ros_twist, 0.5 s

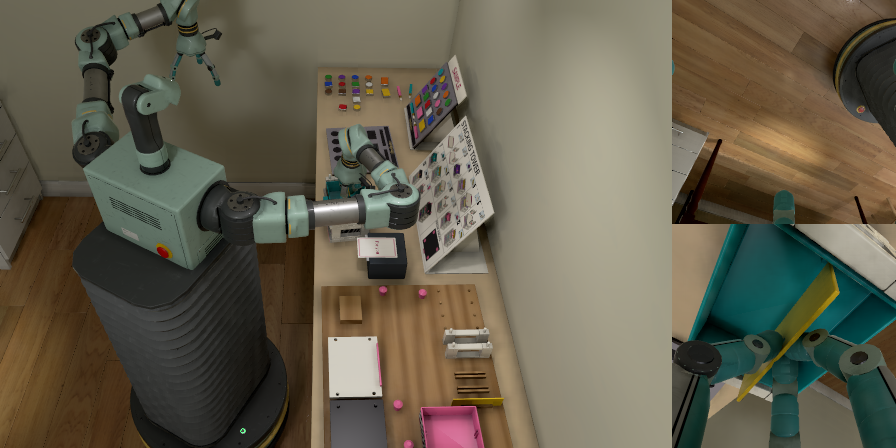R 481 -269 145, 15 12 -98, -62 79 0, 0, tips 0 -9 145, 5 4 145, -4 3 145. L 561 329 309, 0 0 -100, 0 -100 0, 142, tips 0 82 147, 71 -41 147, -71 -41 147. Base. Camera -667 -823 1391, 60 31 -74, 48 -88 2

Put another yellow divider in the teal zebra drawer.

right_twist: {linear: {x: -0.002, y: -0.002, z: 0.026}, angular: {x: 0.04, y: -0.20, z: -0.02}}
right_gripper: {position: 0.040}
right_thumb: {thumb_x: 0.000, thumb_y: 0.000, thumb_z: 0.000}
right_index: {index_x: 0.000, index_y: 0.000, index_z: 0.000}
right_middle: {middle_x: 0.000, middle_y: 0.000, middle_z: 0.000}
left_twist: {linear: {x: 0.000, y: 0.000, z: 0.000}, angular: {x: 0.00, y: 0.00, z: 0.00}}
left_gripper: {position: 0.142}
left_thumb: {thumb_x: 0.000, thumb_y: 0.000, thumb_z: 0.000}
left_index: {index_x: 0.000, index_y: 0.000, index_z: 0.000}
left_middle: {middle_x: 0.000, middle_y: 0.000, middle_z: 0.000}
cmd_vel: {linear: {x: 0.000, y: 0.000}, angular: {z: 0.000}}
